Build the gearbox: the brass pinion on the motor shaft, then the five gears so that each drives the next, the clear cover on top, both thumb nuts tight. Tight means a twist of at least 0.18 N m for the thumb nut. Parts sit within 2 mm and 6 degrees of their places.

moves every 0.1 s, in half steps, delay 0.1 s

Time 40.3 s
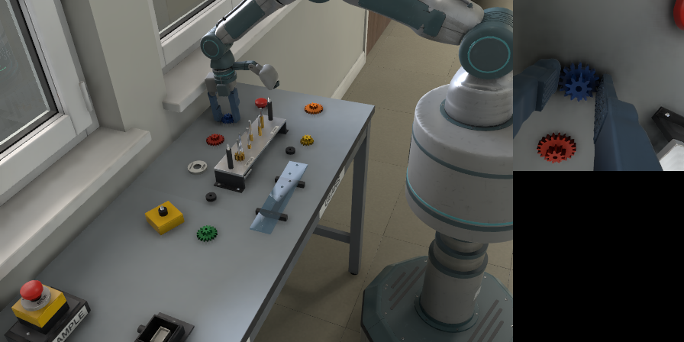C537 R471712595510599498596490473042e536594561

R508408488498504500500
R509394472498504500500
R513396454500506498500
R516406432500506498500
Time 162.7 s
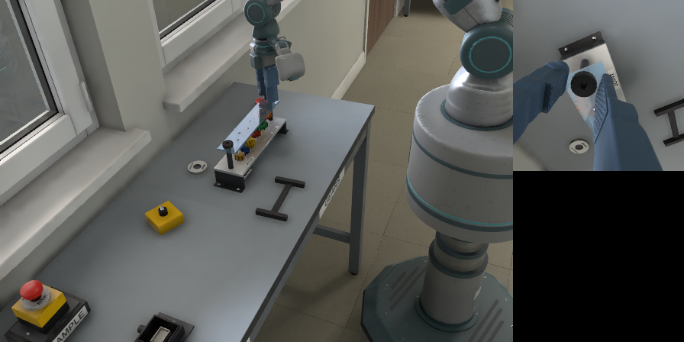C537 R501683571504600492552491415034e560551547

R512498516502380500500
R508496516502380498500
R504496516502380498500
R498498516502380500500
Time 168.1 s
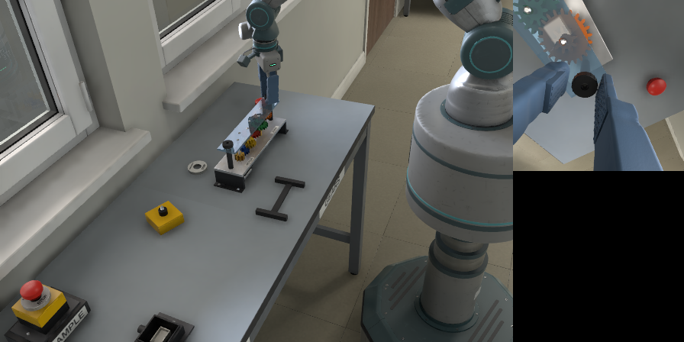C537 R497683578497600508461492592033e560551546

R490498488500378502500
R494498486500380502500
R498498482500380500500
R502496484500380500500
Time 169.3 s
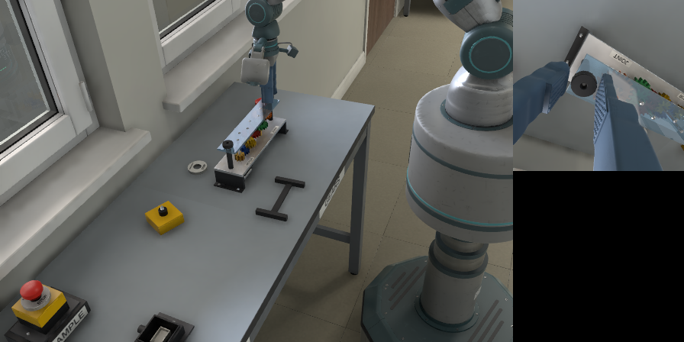C537 R498683570499600492489492401033e560551547

R520496505500380498500
R518496508500380498500
R516498512500380498500
R512498514500380500500
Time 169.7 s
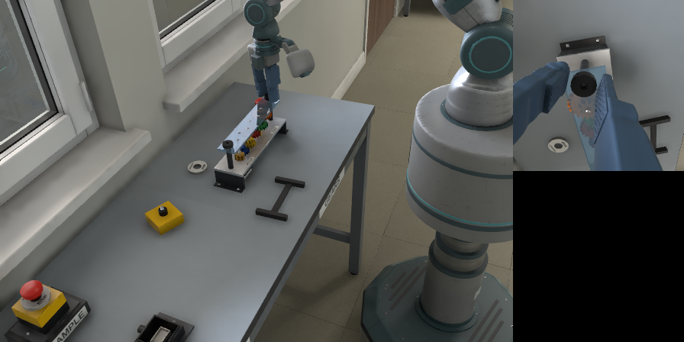C537 R502683571506600493569491428033e560551547

R508498516502380500500
R506496516502380500500
R502496516502380500500
R498498516502382500497
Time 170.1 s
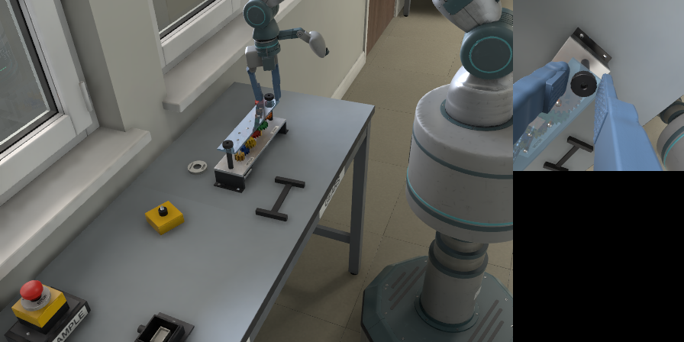C537 R503683574509600500599491507033e559552547

R494498512502398500500
R494498506502418500500
R496496502500454500470
R500496502500484500500
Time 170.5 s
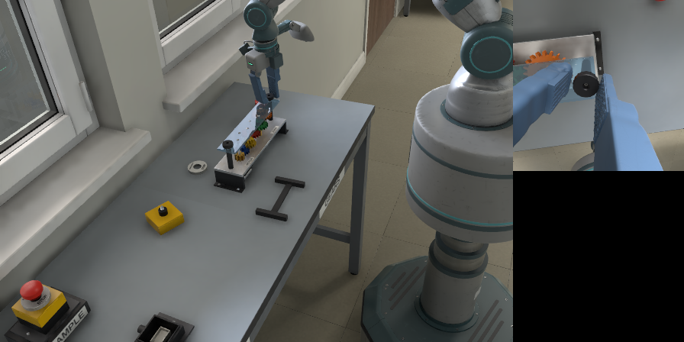C537 R501683577507600505576491565030e559551546

hold
hold
hold
R504496496500548502500
R508496492500596502500
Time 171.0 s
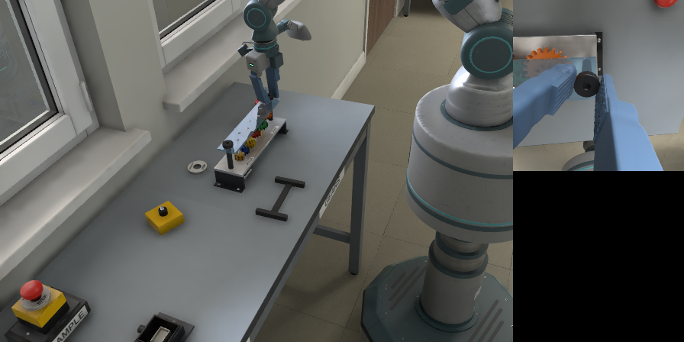C537 R501683577507600506570491571026e559552546

R508496488500618502500
R506496488498618500500
R502496488498620500500
R500496488498618502500
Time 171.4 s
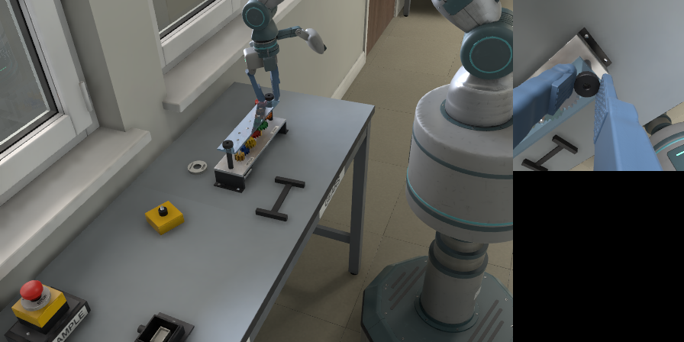C537 R502683574509600501600491503026e559552546

R498496488500618502500
R496496490500618500500
R494496492498620500500
R492496494498620502500
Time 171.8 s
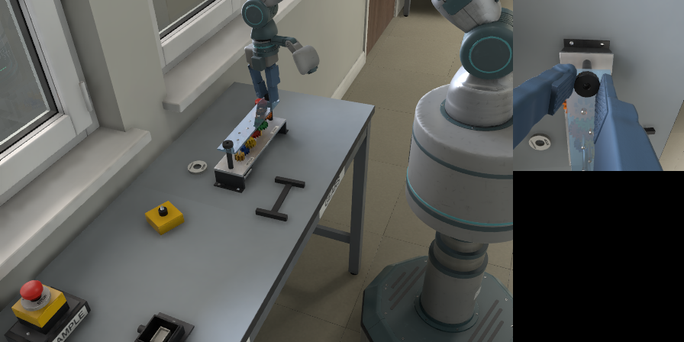C537 R501683572507600494568491427026e559552547

R490496496500618502500
R490496498500618502500
R490496502500618502500
R492496504500618502500
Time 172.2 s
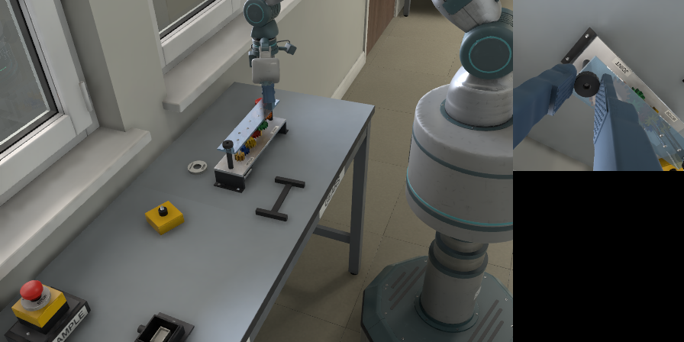C537 R498683571500600491489492401026e560552548

R492496506500620502500
R494496508500620502500
R496496510500618502500
R498496512500618502500
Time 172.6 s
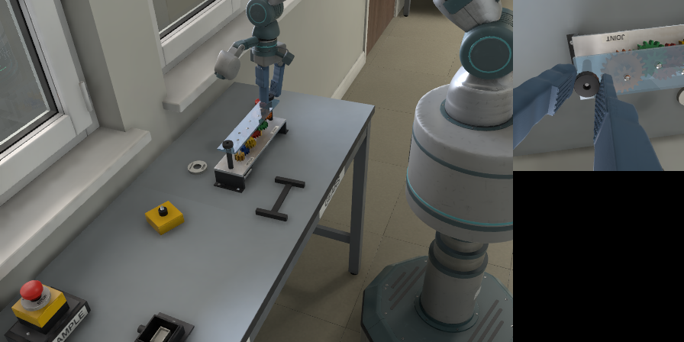C537 R496683573494600495418492444026e561551547

R502496512500618502500
R504496512500618502500
R506496512500618502500
R508496510500618502500
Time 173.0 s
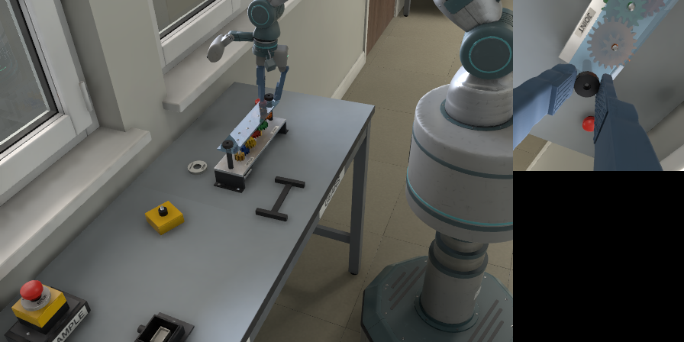C537 R495683575492600502403492524026e561550546

R512496508500620502500
R512496508500620500500
R514496504500618500500
R514496502500610500500
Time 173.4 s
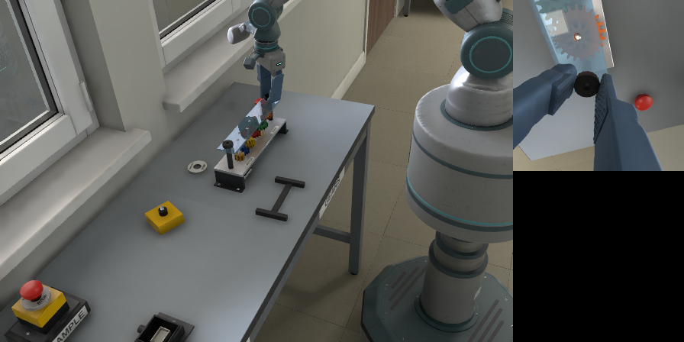C537 R497683578496600507456492589026e561550546

R510496500500570500500
R504496500500528500500
hold
hold
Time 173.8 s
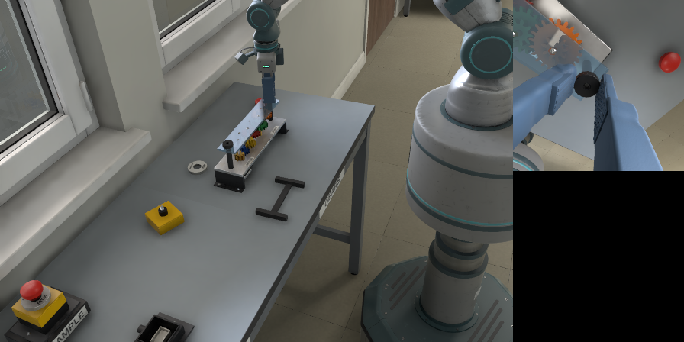C537 R499683578500600508506492599026e560551546

R502496500500500500510
R500496500500500500508
hold
hold
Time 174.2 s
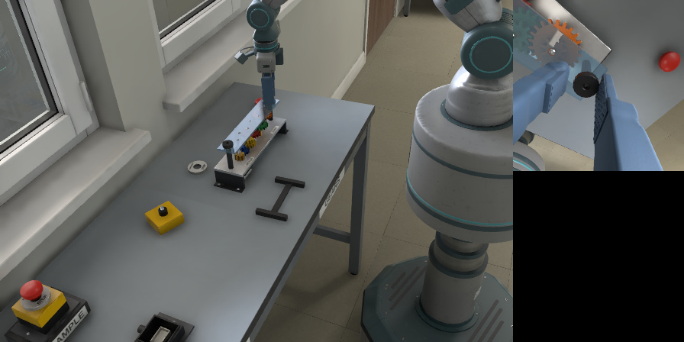C537 R499683578500600508507492599033e560551546

hold
R504498500500498500500
R502498502500488500500
R496498502500450500500
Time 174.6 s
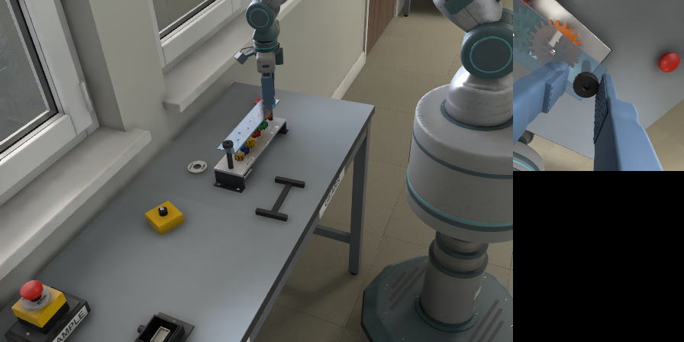C537 R499683578501600508506492599034e560551546

R490496500500410500500
R488496496500390500500
R488498492500386500500
R490498488500384502500
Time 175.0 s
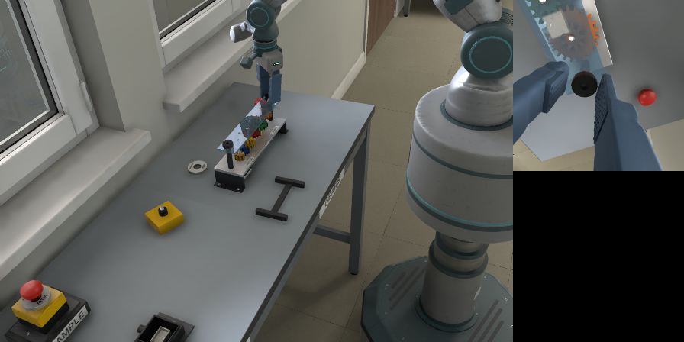C537 R497683578497600507454492588034e560551546

R494498486500384502500
R498496486500386502500
R500496484500386500500
R502496484498386500500
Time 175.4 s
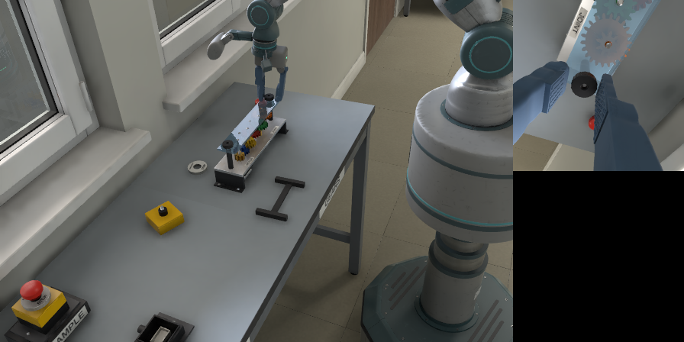C537 R494683575492600502401492515034e561550546

R506498484498384500500
R510498486498384500500
R514498486500386500500
R516498490500386500500
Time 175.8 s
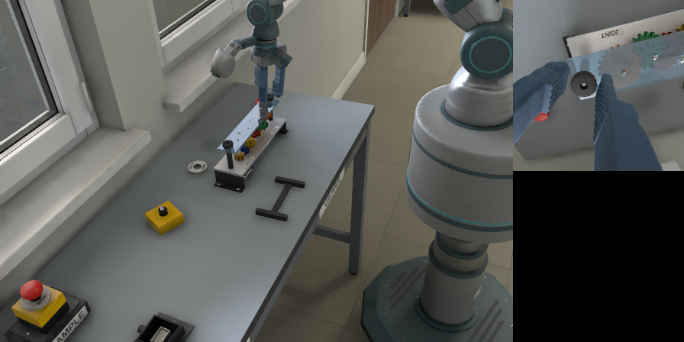C537 R495683572494600495423492436034e561551547

R518498492500386500500
R518498496498386498500
R518496500500384498500
R518496504500384500500
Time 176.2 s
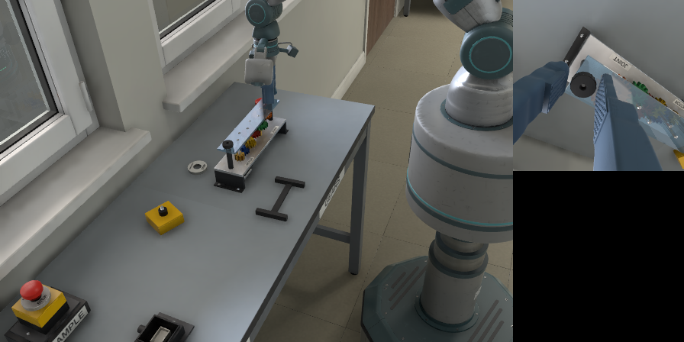C537 R498683570499600492485491402034e560551547

R520496503500386500500
R518498508500386498500
R514498512500386498500
R510498514500386498500
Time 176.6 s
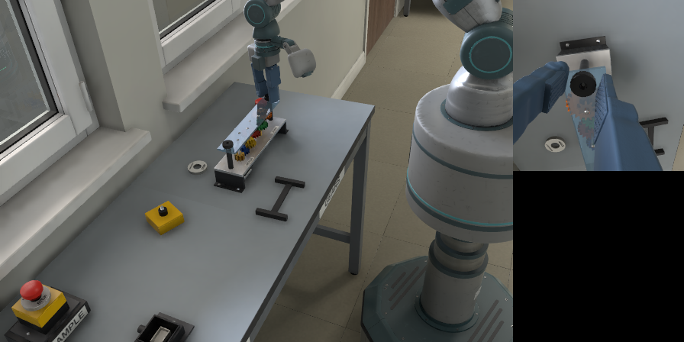C537 R502683571506600493571491430034e560551547

R508496516502386500500
R506496516502386500500
R502498516502388500496
R498498512502400500500
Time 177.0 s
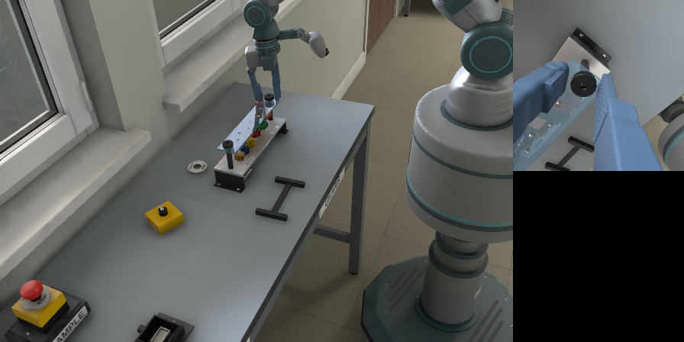C537 R503683574509600499599491495034e559552547

R494498508502420500466
R496496504500454500500
R502496502500484500500
hold
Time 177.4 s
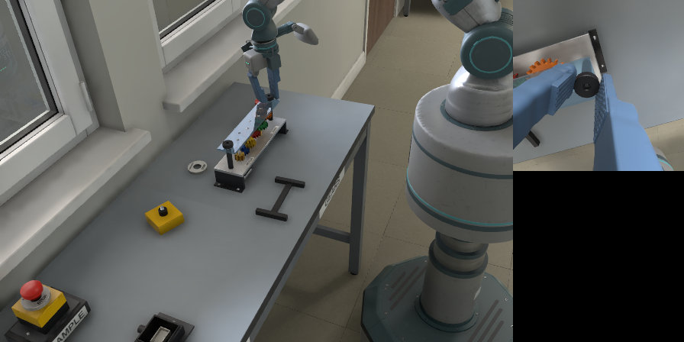C537 R502683576508600504586491550026e559552546

hold
hold
R506496494500548502500
R506496490500596502500
R506496486500618500500
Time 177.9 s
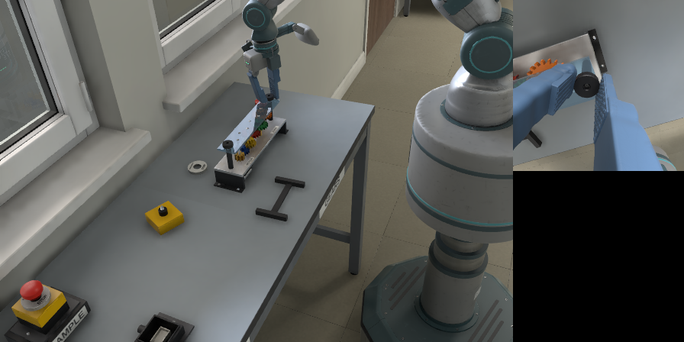C537 R502683576508600504591491540026e559552546

R502496486498618500500
R500496486498618502500
R496496488498616502500
R494496490498618502500
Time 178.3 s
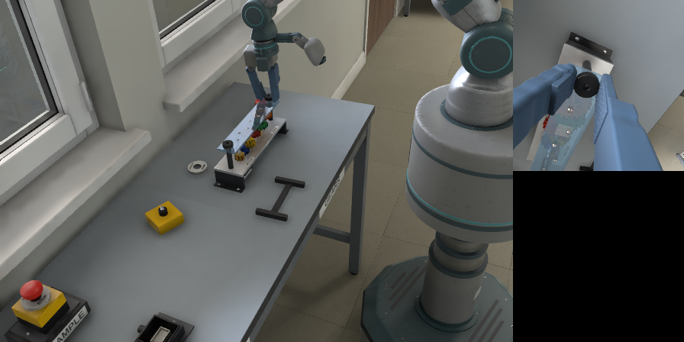C537 R502683573508600497590491457026e559552547

R492496490498618502500
R490496494500618502500
R490496496500618502500
R490496500500618502500
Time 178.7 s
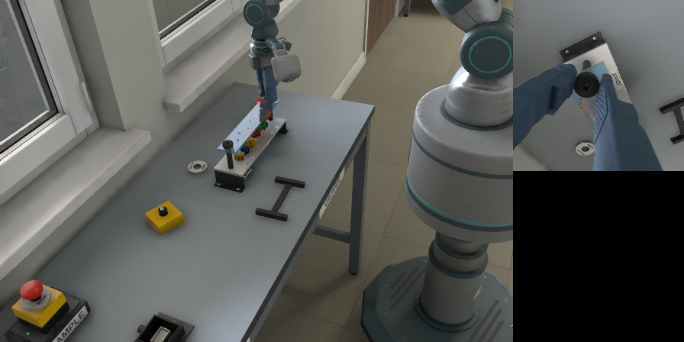C537 R499683571503600492527491404026e559552548

R490496502500618502500
R490496504500618502500
R492496508500618502500
R494496510500618502500
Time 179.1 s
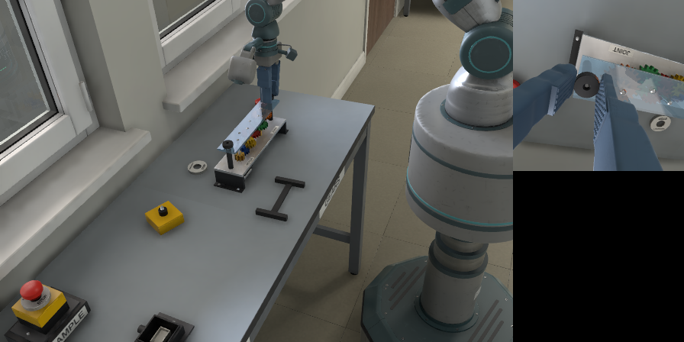C537 R497683571496600493445492417026e560551548

R496496510500614502500
R498496510500598502500
R500496508500578502500
R502496508500570502500
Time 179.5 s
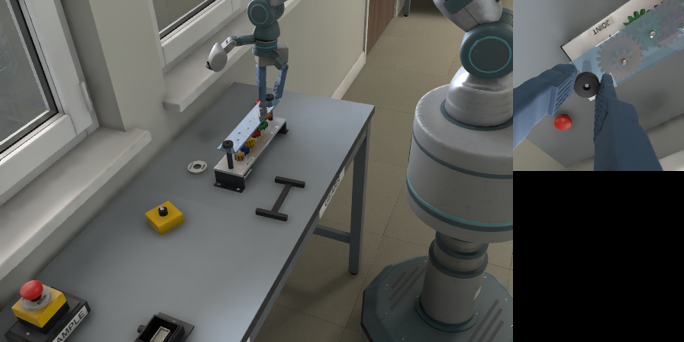C537 R495683574492600498402492482026e561551547

R504496508502568500500
R504498508502568500500
R504498508500568500500
R506498508500568502500
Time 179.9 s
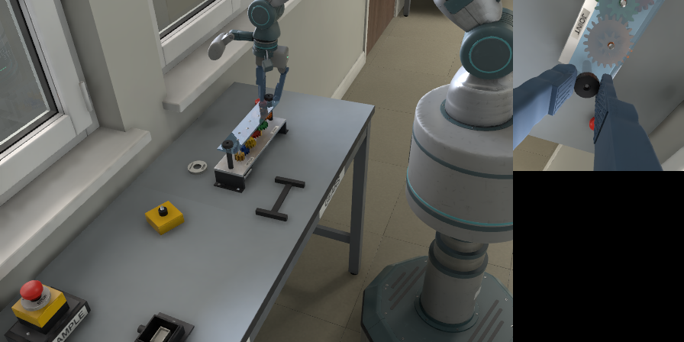C537 R495683575492600502405492530025e561550546

R506498506500564500500
R506498504502542500500
hold
R502498500500504500500
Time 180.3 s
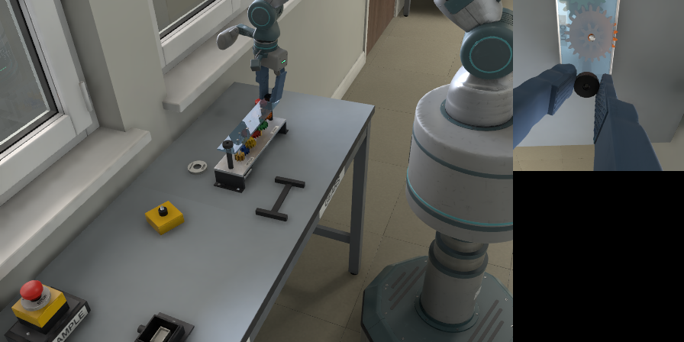C537 R496683577494600505425492566026e561550546

hold
hold
R504498502500522500500
R506498504500542500500
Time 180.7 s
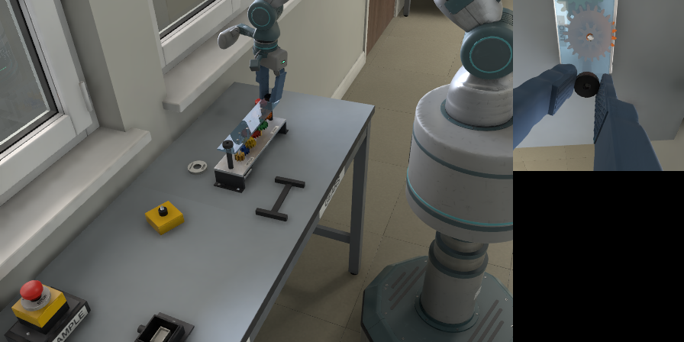C537 R496683577494600506426492567025e561550546

R504498502500534502500
hold
R502498500
hold
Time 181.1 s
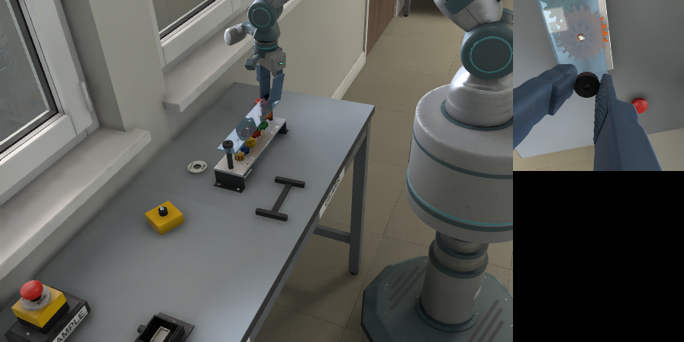C537 R496683577495600507440491580025e561550546

R502498500500506500500
R504498502500524500500
R506498504500540500500
R506498502500534500500
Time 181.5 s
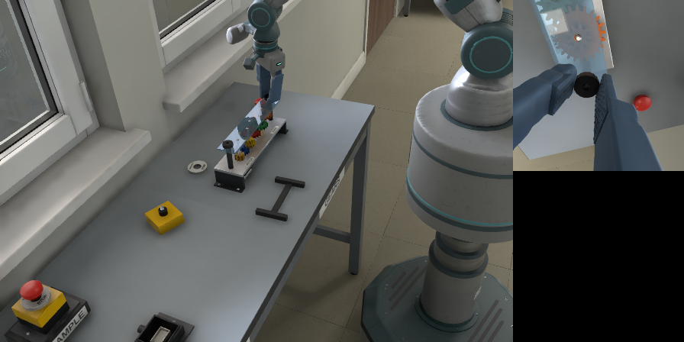C537 R497683577495600507445492583026e560550546

hold
hold
hold
R504498502500524500500
